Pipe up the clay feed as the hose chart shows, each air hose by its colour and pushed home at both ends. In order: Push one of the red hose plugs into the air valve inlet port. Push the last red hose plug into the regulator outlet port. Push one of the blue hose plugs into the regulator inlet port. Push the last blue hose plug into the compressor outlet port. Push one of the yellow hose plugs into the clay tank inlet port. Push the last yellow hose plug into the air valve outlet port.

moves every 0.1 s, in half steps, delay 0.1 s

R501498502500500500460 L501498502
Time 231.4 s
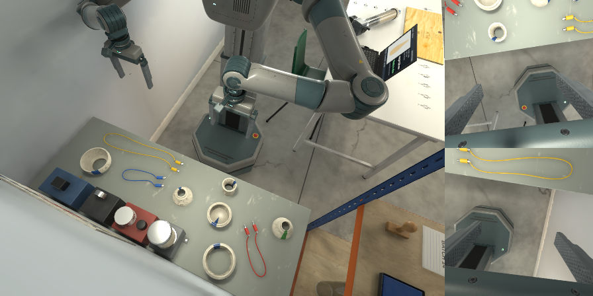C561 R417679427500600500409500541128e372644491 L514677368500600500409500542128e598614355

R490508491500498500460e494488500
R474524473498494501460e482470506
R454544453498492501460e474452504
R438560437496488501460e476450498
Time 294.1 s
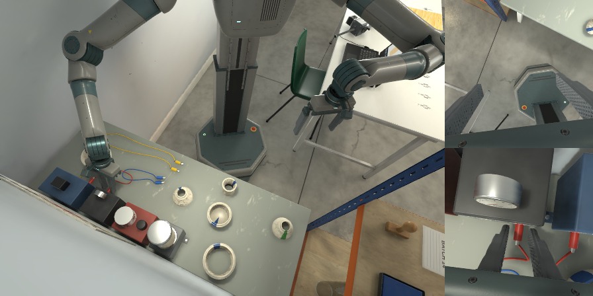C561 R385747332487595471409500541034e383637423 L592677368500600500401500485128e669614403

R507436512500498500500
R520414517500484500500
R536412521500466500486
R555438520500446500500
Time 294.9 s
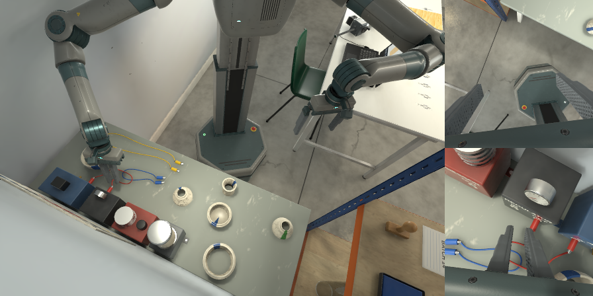C561 R396732336499595468400499503020e376623427 L592677368500600500401500485128e669614403

R572504516498416500500
R574502519498416500500
R574502519499416498500
R574502519499416498500
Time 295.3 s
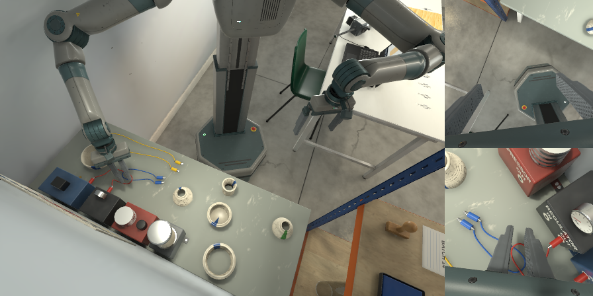C561 R408733338515594471411500454020e377623427 L592677368500600500401500485128e669614402

R571502520500416500500
R571502520500416500500
R569502521500418500500
R569502521500418498500
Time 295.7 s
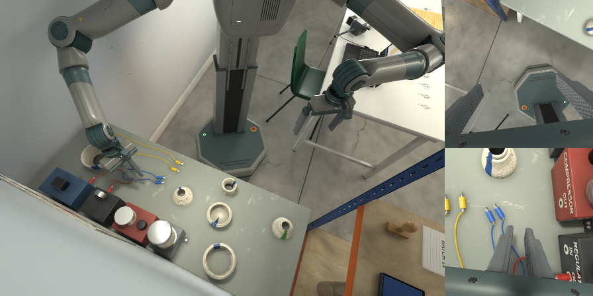C561 R420734341528594481444500417020e379627424 L592677368500600500401500485128e669614402

R565502520499420498500e526530461
R555502518499430498500
R544500515498446500500
R528500511500468500500
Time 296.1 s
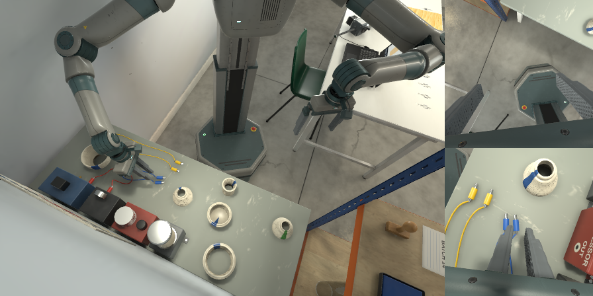C561 R431734344534594496488500401020e383631419 L592677368500600500401500485128e669615402

R513498507
hold
hold
R501498502500500500500
R502502500
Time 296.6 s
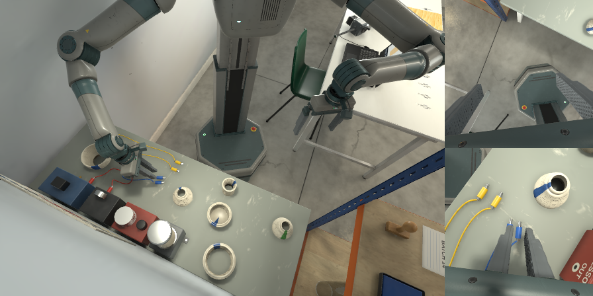C561 R435735345535594501502500400020e384633417 L592677368500600500401500485128e669615402

R502524499
R501548496500502500500
R501572496
R500580494500504502500
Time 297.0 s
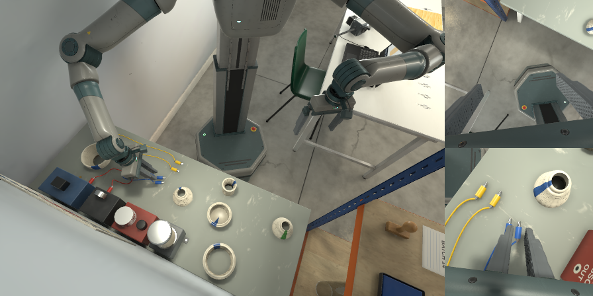C561 R435738345535594501502500400020e386636416 L592677368500600500401500485128e669615402

R501568496
R500550498
R500534500
R500526502
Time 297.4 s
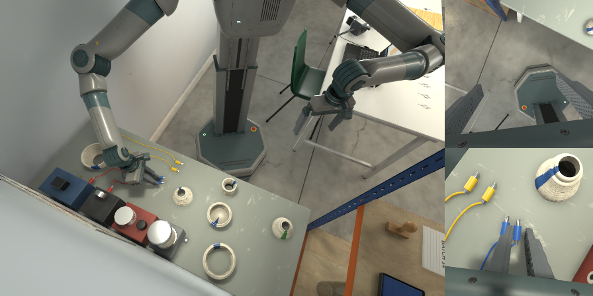C561 R435751344535594501501501400020e391643414 L592677368500600500401500485128e669615402

R500524502
R502522500
R502516500
hold
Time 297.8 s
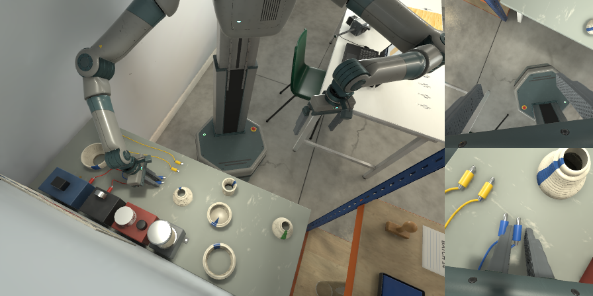C561 R434756344534594500501500400020e393647413 L592677368500600500401500485128e669615402

hold
hold
R501496502500500500480
hold
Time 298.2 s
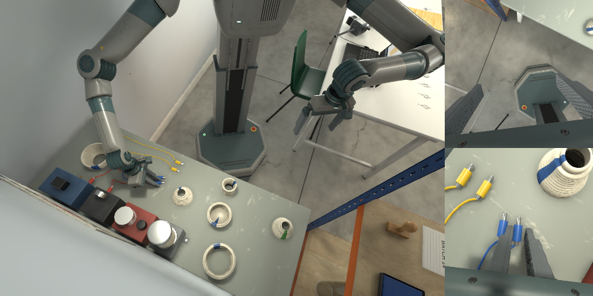C561 R435757344534594500500500400020e394647413 L592677368500600500401500485128e669615402

hold
hold
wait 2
R501464502
R501430502
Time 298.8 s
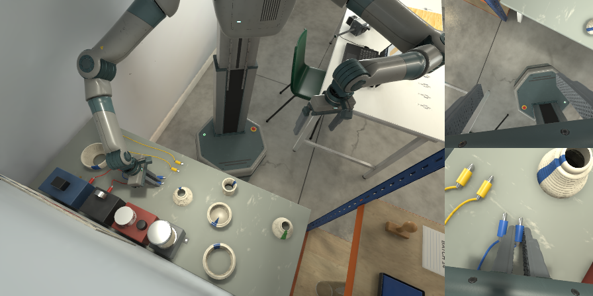C561 R435757344534594501500500400013e394647413 L592677368500600500401500485128e669615402

R500392502498502501500
R498376501498506500500
R489386495500526500500
R476412490500548498500
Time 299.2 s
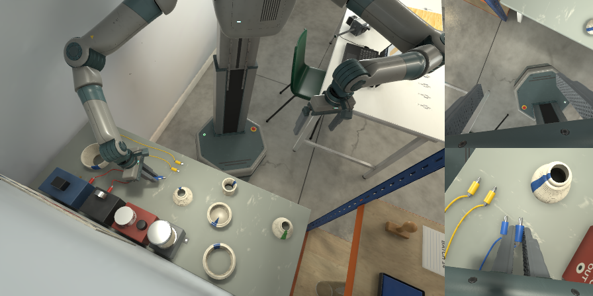C561 R434739343533594498498499400013e387638416 L592677368500600500401500485128e669615402

R467448485500570498500
R459476482500580498500e475462525
R457492481500584498500
R453498480500584500500
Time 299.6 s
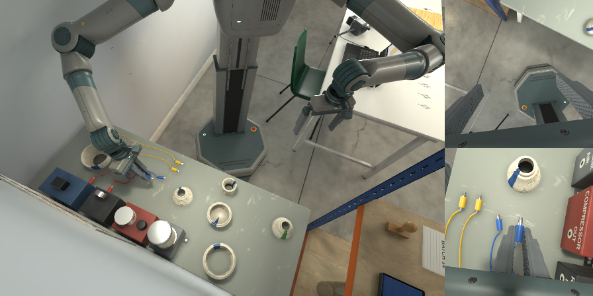C561 R428731340531594486458500409013e381629421 L592677368500600500401500485128e669615402

R453498482500584500500
R455498482498584500500
R452498484498584500500
R452498486500584500500
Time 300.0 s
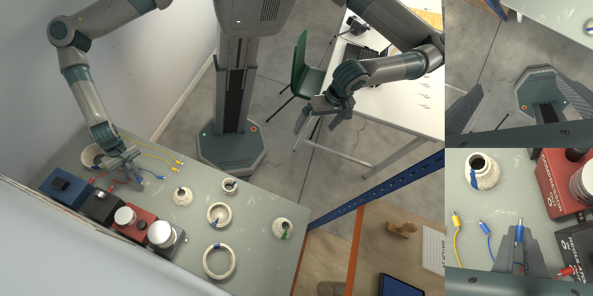C561 R420731337520594473420500441013e378625424 L592677368500600500401500485128e669615402

R450498485500586500500
R450498485500586502500
R452498486500586502500
R452500486500586502500
